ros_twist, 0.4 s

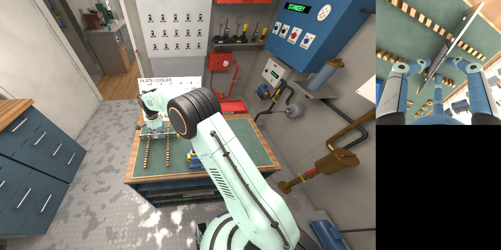R 527 350 70, 0 0 -100, 100 1 0, 36, tips 0 -26 147, 23 13 147, -23 13 147. Base. Head -5 49. Camera 46 204 680, 66 -5 -75, -8 -100 0

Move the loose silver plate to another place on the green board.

twist: {linear: {x: -0.001, y: -0.001, z: -0.001}, angular: {x: 0.00, y: 0.00, z: 0.00}}
gripper: {position: 0.025}
thumb: {thumb_x: 0.000, thumb_y: 0.013, thumb_z: 0.000}
index: {index_x: -0.012, index_y: -0.008, index_z: -0.001}
middle: {middle_x: 0.012, middle_y: -0.007, middle_z: -0.001}
cmd_vel: {linear: {x: 0.000, y: 0.000}, angular: {z: 0.000}}
head: {pan: 0.00, tilt: 0.00}
